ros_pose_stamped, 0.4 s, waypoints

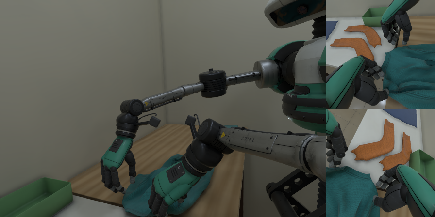R 583 111 864, -11 -22 -97, 45 86 -24, 24, tips 15 28 124, 21 66 125, 4 67 125, -12 67 122, -28 69 109. L 445 163 856, 6 -42 -91, -91 -39 12, 32, tips 15 -23 124, 21 -70 125, 4 -70 125, -13 -70 122, -28 -72 110. Base. Camera 349 615 1160, 22 -96 -15, -98 -21 -6
right_pose: {position: {x: 0.5831, y: 0.1115, z: 0.8637}, orientation: {x: -0.234, y: -0.964, z: 0.119, w: 0.027}}
right_gripper: {position: 0.0236}
right_thumb: {thumb_x: 0.0151, thumb_y: 0.0276, thumb_z: 0.1244}
right_index: {index_x: 0.0210, index_y: 0.0660, index_z: 0.1255}
right_middle: {middle_x: 0.0038, middle_y: 0.0665, middle_z: 0.1251}
right_ring: {ring_x: -0.0124, ring_y: 0.0671, ring_z: 0.1219}
right_little: {little_x: -0.0278, little_y: 0.0687, little_z: 0.1095}
left_pose: {position: {x: 0.4446, y: 0.1629, z: 0.8556}, orientation: {x: 0.822, y: -0.527, z: 0.139, w: 0.164}}
left_gripper: {position: 0.0316}
left_thumb: {thumb_x: 0.0149, thumb_y: -0.0235, thumb_z: 0.1242}
left_index: {index_x: 0.0211, index_y: -0.0700, index_z: 0.1253}
left_middle: {middle_x: 0.0036, middle_y: -0.0702, middle_z: 0.1254}
left_ring: {ring_x: -0.0127, ring_y: -0.0704, ring_z: 0.1217}
left_little: {little_x: -0.0279, little_y: -0.0721, little_z: 0.1095}
base: {forward: 0.0000, left: 0.0000, turn_left: 0.000}

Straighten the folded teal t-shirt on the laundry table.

right_pose: {position: {x: 0.5706, y: 0.0887, z: 0.8949}, orientation: {x: -0.242, y: -0.965, z: 0.094, w: 0.024}}
right_gripper: {position: 0.0229}
right_thumb: {thumb_x: 0.0151, thumb_y: 0.0277, thumb_z: 0.1242}
right_index: {index_x: 0.0210, index_y: 0.0655, index_z: 0.1251}
right_middle: {middle_x: 0.0043, middle_y: 0.0654, middle_z: 0.1251}
right_ring: {ring_x: -0.0124, ring_y: 0.0653, ring_z: 0.1216}
right_little: {little_x: -0.0278, little_y: 0.0677, little_z: 0.1095}
left_pose: {position: {x: 0.4403, y: 0.1726, z: 0.8750}, orientation: {x: 0.800, y: -0.575, z: 0.112, w: 0.133}}
left_gripper: {position: 0.0318}
left_thumb: {thumb_x: 0.0151, thumb_y: -0.0233, thumb_z: 0.1242}
left_index: {index_x: 0.0211, index_y: -0.0701, index_z: 0.1253}
left_middle: {middle_x: 0.0037, middle_y: -0.0703, middle_z: 0.1253}
left_ring: {ring_x: -0.0127, ring_y: -0.0705, ring_z: 0.1217}
left_little: {little_x: -0.0278, little_y: -0.0723, little_z: 0.1095}
base: {forward: 0.0001, left: 0.0002, turn_left: 0.000}
